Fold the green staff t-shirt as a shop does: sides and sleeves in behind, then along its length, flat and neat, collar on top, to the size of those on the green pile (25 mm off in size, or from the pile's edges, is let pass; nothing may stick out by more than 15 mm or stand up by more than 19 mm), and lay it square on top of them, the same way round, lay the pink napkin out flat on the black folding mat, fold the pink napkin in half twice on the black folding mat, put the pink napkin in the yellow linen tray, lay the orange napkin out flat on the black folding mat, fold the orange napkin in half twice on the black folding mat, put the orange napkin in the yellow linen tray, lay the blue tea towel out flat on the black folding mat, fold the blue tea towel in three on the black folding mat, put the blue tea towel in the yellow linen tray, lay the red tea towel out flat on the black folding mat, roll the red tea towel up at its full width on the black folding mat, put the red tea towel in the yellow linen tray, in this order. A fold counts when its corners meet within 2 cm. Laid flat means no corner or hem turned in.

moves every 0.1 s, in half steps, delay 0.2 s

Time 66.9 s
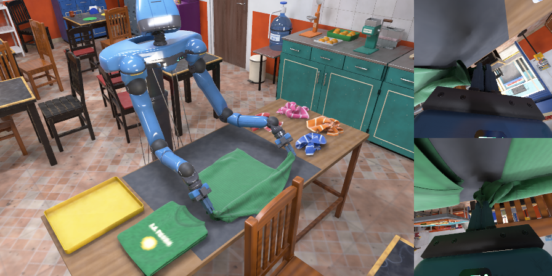C534 R496775506550570449571500570005e425747602 L616774609548561436582444508007e522748689

R498502502502500502500 L498502504502500502500
hold
hold
hold
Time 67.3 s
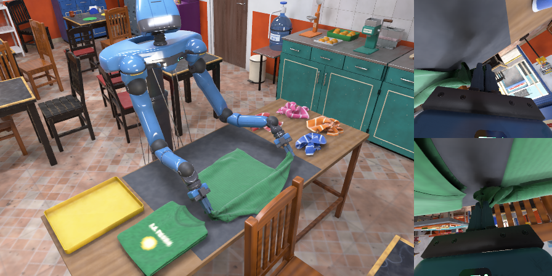C534 R495776507547574452571500570005e425747602 L615775610546564439584445506007e522749689

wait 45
R494506506506500504500 L494506508504498506500
R486514514510500510500 L488512516506496510500
R478522522510500512500 L484520524508496510500
R472530528512500512500 L480526530510496512500
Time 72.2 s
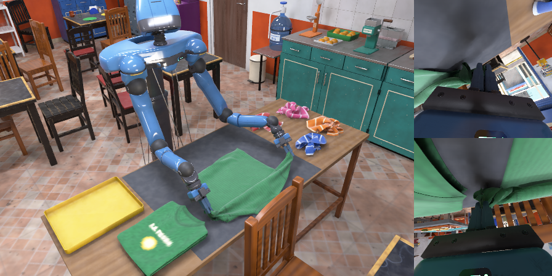C534 R494777508545576454571500570005e425747602 L615776611545567440585448506007e522749689

R468532529512500510500 L475528534508496512500
R470528528512500510500 L475526534508496510500
R474522524512500512500 L482524528510496510500
R482516518510502512500 L490516520508496510500
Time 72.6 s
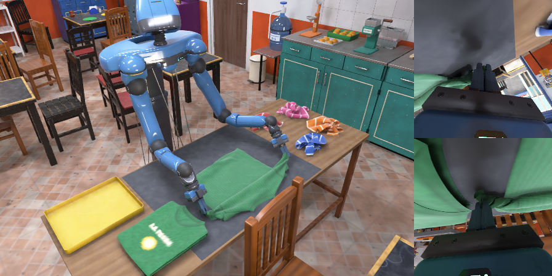C534 R488784514539584461571500570005e423749604 L610782618540574446589455505007e519751691

R490508508506502508500 L494508510504498508500
hold
hold
hold
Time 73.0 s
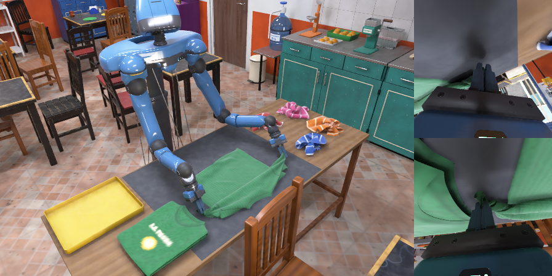C534 R484786517533588466572500570005e423749604 L608785622537578450592460505007e519751692

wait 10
R500500500500498500514 L500500500500500500508
R500500500500498500507
R498500500500500500500
hold
R500500500500500500513 L500498500500500500515
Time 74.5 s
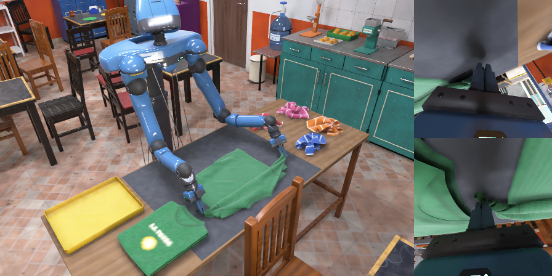C534 R485787517533588466571500570005e423749604 L608785621537578450592460505013e519751692

hold
hold
hold
R500500500500500500512 L500500502500500500515
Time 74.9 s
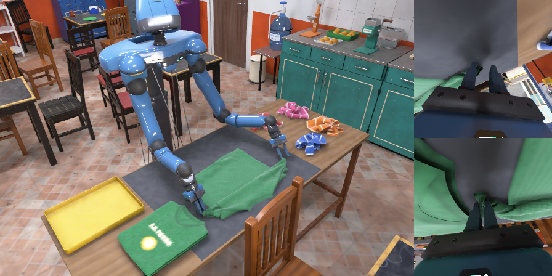C534 R484787517533588466571500570012e423749604 L608785621537578450592460505030e519751692

hold
R498498500
R496486502 L502488508
R494470504 L506472522
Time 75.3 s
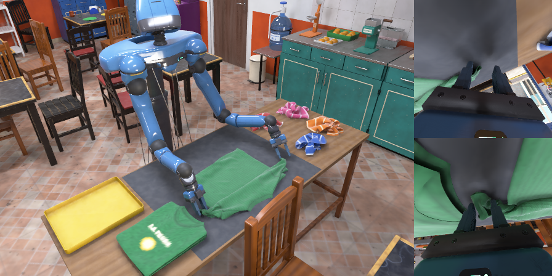C534 R485787517533588466571500570035e423749604 L608785622537579450592460505045e519751692

R492458504 L510460530
R490456504 L507458532
R494468504 L506472522
R498488502 L502490508
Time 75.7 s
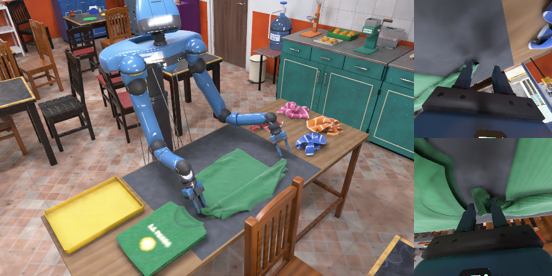C534 R483781518533588466571500570035e423749604 L609780625537578450592460505045e520751694

hold
hold
hold
R500494502 L500494502
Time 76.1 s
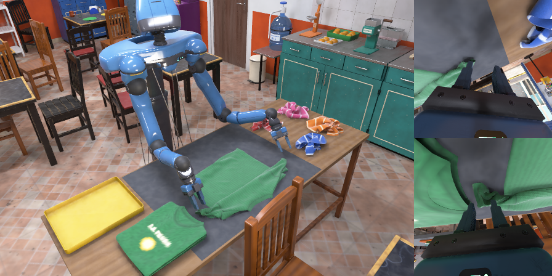C534 R482777518533588466571500570035e423749603 L610776628537578450592460505045e520751695

R500484502e500484500 L500484502e500484500
R500472500e500470500 L500472500e500470500
R500460500e500460500 L500462500e500460500
R498452500e502458498 L498452500e502458498
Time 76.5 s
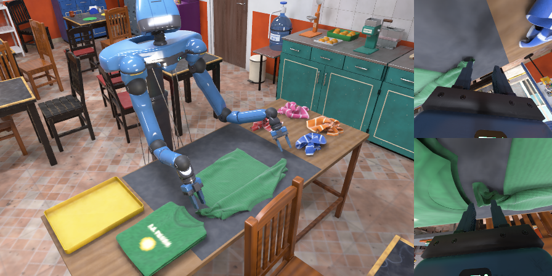C534 R483776518533588466571500570035e423747603 L610775629537579450592460505045e520750695

R500448500e502456498 L500448500e502456498
R500452500e502458498 L500452500e502458498
R500460500e500460500 L500458500e500460500
R500462500e500460500 L500462500e500460500
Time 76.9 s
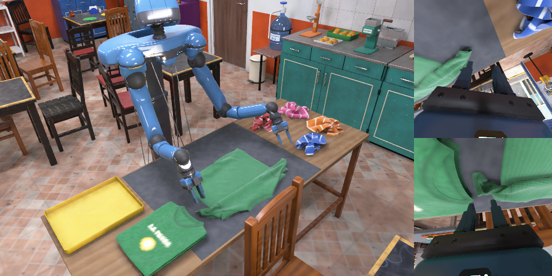C534 R483766518533588466571500570035e423738603 L610765628537579450592460505045e521741694

R500460500e500460500 L500460500e500460500
R500458500e500460500 L500460502e500460500
R498460500e500460500 L500460502e500460500
R498458500e500460500 L500458500e500460500
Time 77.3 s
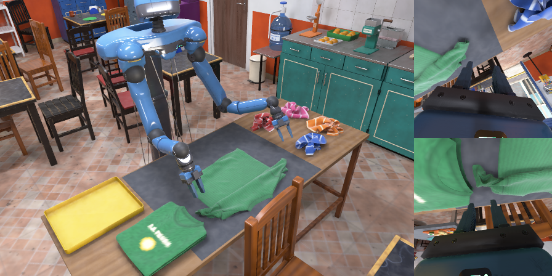C534 R483757518533588466571500570035e423729603 L610756628537579450592460505045e521732694

R500458502e500460500 L500458500e500460500
R500462502e500460500 L498460500e500460500
R500462500e500460500 L498460500e500460500
R500464500e500460500 L500464500e500460500
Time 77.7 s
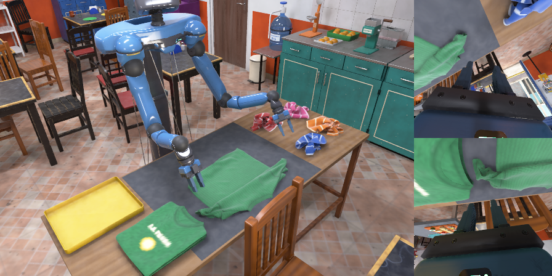C534 R483747518533588466571500570035e423720603 L610747628537578450592460505045e521723694

R500472500e498462502 L500472500e498462500
R500484500e498476502 L500486500e498476500
hold
hold
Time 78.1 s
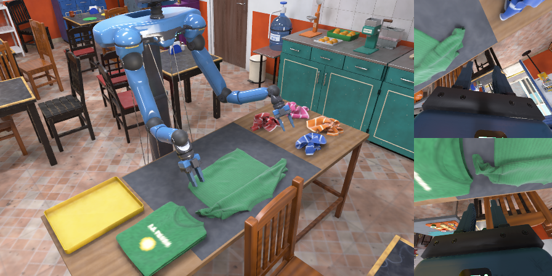C534 R483740518533588466571500570035e423712603 L610739628537579450592460505045e520714694

hold
hold
R498500502 L498498502502498500500
R496502508504502504500 L492500506504492506500
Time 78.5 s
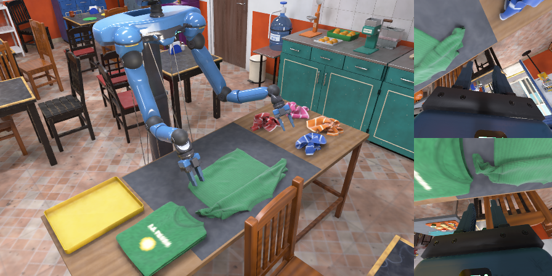C534 R483739518533588466571500570035e423711603 L610739628537579450592460505045e520713694

R492506514506502506500 L482506508506486512500
R490512524508502506500 L470510512506482514500
R483518534508502508504 L456516517508480514500
R477520546508502508500 L442520521508480514500
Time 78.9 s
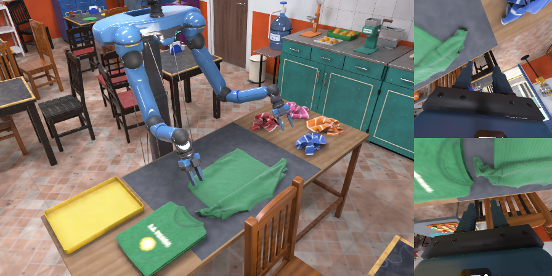C534 R482740520531590468572500570035e423711603 L608739629536581454593464509045e520713694

R473522556508502506500 L432522523506482514505
R473526562508502506500 L422528525506482514500
R473528568508502508500 L418534529508482516500
R471534572508502508500 L411536531508482516500
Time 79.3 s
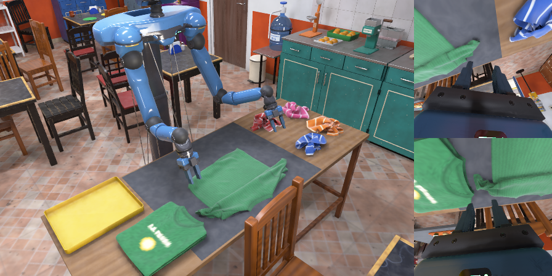C534 R477745529526593473573500568039e421715609 L596744634533587464594473522045e512717696

R469536574508502508505 L407536530508482514500
R469536574508500508500 L404534528508482514500
R469534570508500506500 L406532526508482516500
R467534569510502506500 L410534529508482516500
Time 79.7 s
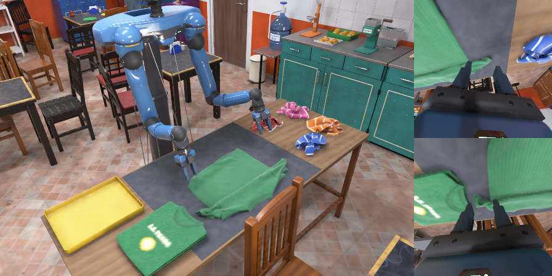C534 R471752545520596478574500567044e415720620 L577752640528592473592482534050e499723701

R469532570510502508506 L415534531508482514500
R473528564508502508500 L422532529506480514500
R475524556508502508500 L428528525506480516500
R479520548508502508500 L438524521508482516500
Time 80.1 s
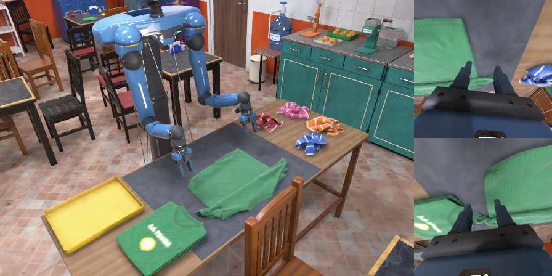C534 R464760561514598484575500567050e409724631 L556759647521596482588490546050e488726709

R483518540508502506500 L450518517508482516500
R488514528508502506500 L464512513508482516500
R492508518508502506500 L476508508506484514500
R496502508 L490504502504490508500
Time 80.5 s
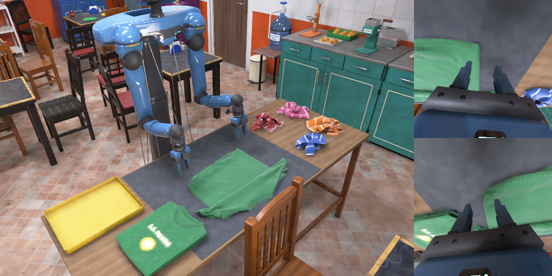C534 R460764571509599490576500565050e405726637 L543764652511599490581497559050e482727713

R500500502502500502500 L498500500
hold
hold
R514512486502500502500 L500514498502500502500
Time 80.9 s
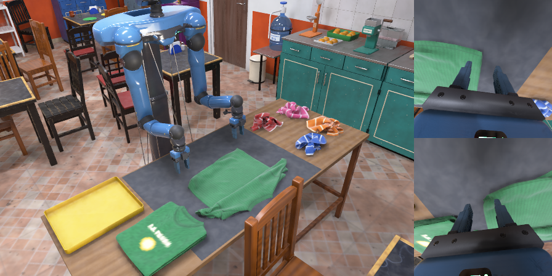C534 R458766574506600493576500565050e405726637 L540765653506600494576500565050e482727713

R531526468506500504500 L500532494504500504500
R545544453506500504500 L500550488506500506500
R553558443506500504500 L500562486506500506500
R547560451506500506500 L502564486506500504500
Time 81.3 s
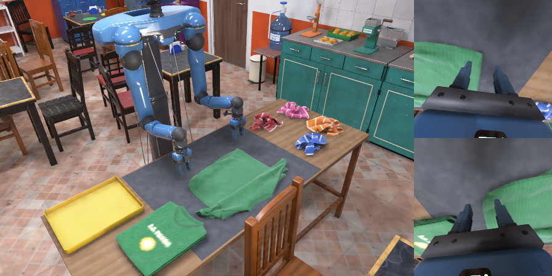C534 R462768571504600495576500565050e408725633 L539769653504600495576500565050e483727712

R535552465504500504500 L502556490506500504500
R516544482 L500542496
R502536496500500500500 L498532500
R498532502 L496528502
